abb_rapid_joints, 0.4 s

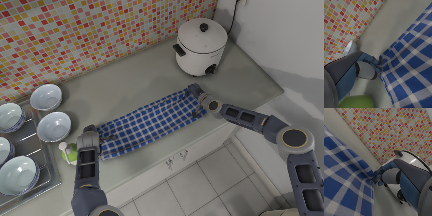R joints 45 97 60 63 -15 -18 -59, 942 -297 875, 52 0 -86, 86 0 52, 0, tips 11 41 104, 19 43 106, 3 42 106, -10 39 103. L joints 21 87 42 44 118 -24 -159, 947 201 870, 1 -2 -100, -100 0 -1, 0, tips 14 -43 100, 18 -47 104, 4 -44 103, -10 -45 102. Torso joints 658. Camera 503 102 1759, 42 -23 -88, -49 -87 0
T_ROB_R: MoveAbsJ [44.8,96.6,59.8,63.4,-14.9,-18.1,-59.2], vmax, fine, tool0;
T_ROB_R: g_MoveTo 0.0;
T_ROB_R: Set_thumb [11.3,40.6,104.1];
T_ROB_R: Set_index [19.2,42.6,105.7];
T_ROB_R: Set_middle [3.0,42.2,106.1];
T_ROB_R: Set_ring [-10.5,38.6,102.6];
T_ROB_L: MoveAbsJ [21.5,86.7,41.7,44.5,117.8,-24.4,-159.0], vmax, fine, tool0;
T_ROB_L: g_MoveTo 0.0;
T_ROB_L: Set_thumb [14.1,-42.8,99.6];
T_ROB_L: Set_index [17.9,-47.1,104.3];
T_ROB_L: Set_middle [4.2,-43.7,102.7];
T_ROB_L: Set_ring [-10.3,-44.5,102.0];
Set_torso [657.5];

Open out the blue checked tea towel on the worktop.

T_ROB_R: MoveAbsJ [44.8,96.7,59.8,63.4,-15.0,-18.1,-59.2], vmax, fine, tool0;
T_ROB_R: Set_thumb [20.0,80.6,76.0];
T_ROB_R: Set_index [14.0,15.1,88.9];
T_ROB_R: Set_middle [4.6,27.8,97.5];
T_ROB_R: Set_ring [-10.4,38.9,102.6];
T_ROB_L: MoveAbsJ [21.4,86.9,42.7,43.3,118.2,-25.5,-160.4], vmax, fine, tool0;
T_ROB_L: Set_thumb [18.3,-68.0,81.7];
T_ROB_L: Set_index [16.3,-25.7,93.3];
T_ROB_L: Set_middle [4.1,-36.2,99.2];
T_ROB_L: Set_ring [-10.3,-42.4,102.0];
